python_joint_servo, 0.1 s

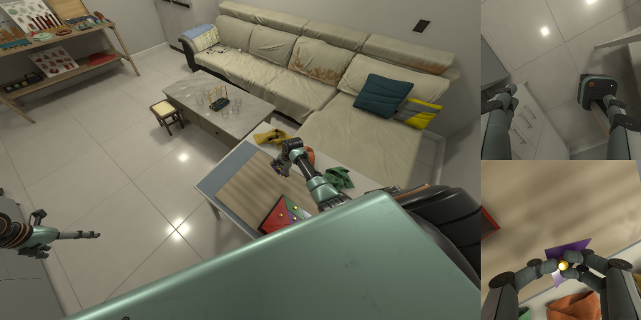R joints 8 21 78 21 -83 -7, 469 -386 860, 6 0 -100, 100 5 6, 3, tips 0 -12 129, 12 11 130, -12 6 129. L joints -15 72 105 69 -80 105, 381 491 1029, 0 0 -100, 0 -100 0, 126, tips 0 75 145, 12 -74 147, -12 -74 147. Torso joints 885. Base. Head -20 56. Camera 121 -24 1635, 52 -19 -83, -34 -94 0
right.servo_j([0.134, 0.364, 1.364, 0.364, -1.445, -0.121])
right.gripper.move(0.003)
right.move_thumb(0.000, -0.012, 0.129)
right.move_index(0.012, 0.011, 0.130)
right.move_middle(-0.012, 0.006, 0.129)
left.servo_j([-0.265, 1.253, 1.835, 1.199, -1.397, 1.825])
left.gripper.move(0.126)
left.move_thumb(0.000, 0.075, 0.145)
left.move_index(0.012, -0.074, 0.147)
left.move_middle(-0.012, -0.074, 0.147)
torso.move(0.885)
base.move(0.000, 0.000, 0.000)
head.move(-0.349, 0.976)

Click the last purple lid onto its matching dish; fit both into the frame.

right.servo_j([-0.023, 0.381, 1.607, 0.361, -1.519, 0.359])
right.gripper.move(0.000)
right.move_thumb(0.000, -0.005, 0.125)
right.move_index(0.012, 0.003, 0.126)
right.move_middle(-0.012, 0.001, 0.127)
left.servo_j([-0.259, 1.247, 1.833, 1.194, -1.403, 1.822])
